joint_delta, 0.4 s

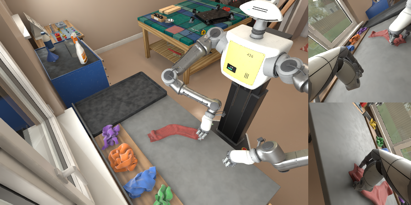R joints 63 20 -93 114 -164 89 -107, 423 32 15, 20 -27 -94, 82 58 1, 33, tips 13 17 134, 15 85 135, 6 47 80, -11 44 71. L joints 51 86 -95 114 -41 -1 113, 501 295 122, 12 -12 -98, -70 69 -17, 0, tips 22 -48 87, 19 -51 134, 7 -47 80, -10 -43 71. Torso joints 780. Base. Camera 1027 449 1061, -37 -59 -72, -81 59 -7

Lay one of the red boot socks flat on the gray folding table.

R500500500500504501499492t501506500i501495500r500500500 Lt500500500i500501500r500501500 B500500500
